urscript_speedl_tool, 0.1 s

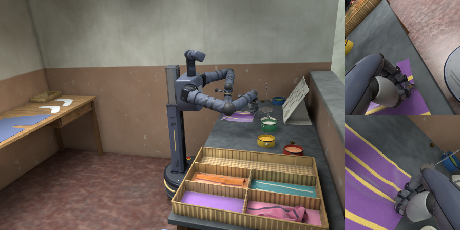R 582 817 2126, 0 100 1, 31 -1 95, 0, tips 16 35 123, 21 48 125, 4 45 125, -13 47 122, -28 49 110. L 376 814 2182, -1 100 -1, 32 2 95, 0, tips 16 -35 123, 21 -49 125, 4 -46 125, -13 -47 122, -27 -49 109. Base. Camera 1630, -3 34 94, 100 8 0

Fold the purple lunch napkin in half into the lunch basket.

speedl(in_tool([-0.001, 0.000, -0.033, 0.00, 0.00, 0.00]), a=5) # right
rq_move(255) # right
set_thumb([0.000, 0.000, 0.000]) # right
set_index([0.000, 0.000, 0.000]) # right
set_middle([0.000, 0.000, 0.000]) # right
set_ring([0.000, 0.000, 0.000]) # right
set_little([0.000, 0.000, 0.000]) # right
speedl(in_tool([-0.001, 0.002, -0.035, 0.00, 0.00, 0.00]), a=5) # left
rq_move(255) # left
set_thumb([0.000, 0.000, 0.000]) # left
set_index([0.000, 0.000, 0.000]) # left
set_middle([0.000, 0.000, 0.000]) # left
set_ring([0.000, 0.000, 0.000]) # left
set_little([0.000, 0.000, 0.000]) # left
set_base([0.000, 0.000, 0.00])
